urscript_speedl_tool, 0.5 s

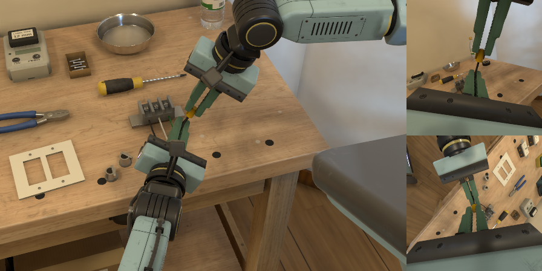R 0 628 702, -43 90 6, -88 -43 21, 9. L -27 684 710, 15 -1 99, 89 44 -14, 3. Camera 813, 1 71 71, 100 -2 0

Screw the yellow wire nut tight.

speedl(in_tool([0.000, 0.000, 0.002, 0.00, -0.01, 2.07]), a=5) # right
rq_move(255) # right
speedl(in_tool([0.000, 0.000, 0.000, 0.00, 0.00, 0.00]), a=5) # left
rq_move(255) # left
